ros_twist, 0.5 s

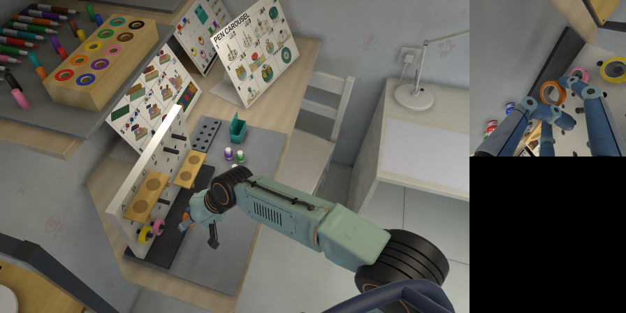R 512 -27 116, 48 12 -87, 85 19 50, 43, tips 0 29 102, 28 13 150, -26 12 150. Camera 155 264 938, 36 -51 -78, -84 -53 -4

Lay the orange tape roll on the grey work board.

twist: {linear: {x: -0.091, y: 0.008, z: -0.041}, angular: {x: -0.17, y: 0.68, z: 0.00}}
gripper: {position: 0.029}
thumb: {thumb_x: 0.000, thumb_y: 0.000, thumb_z: 0.000}
index: {index_x: 0.000, index_y: 0.000, index_z: 0.000}
middle: {middle_x: 0.000, middle_y: 0.000, middle_z: 0.000}
